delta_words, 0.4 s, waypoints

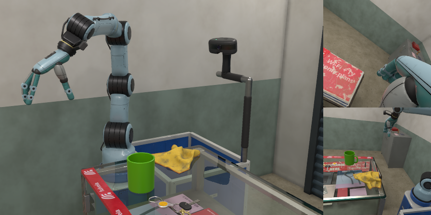R -373 247 1100, 0 100 0, -88 0 -48, 114, tips 18 -13 147, 25 124 148, 5 125 149, -15 125 145, -33 123 122. Camera 1370, 0 25 97, 100 0 0

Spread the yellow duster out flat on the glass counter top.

R right 16 down 6 near 2 ccw 4 close 9t500509501i500491501m500491500r500491500l500494504
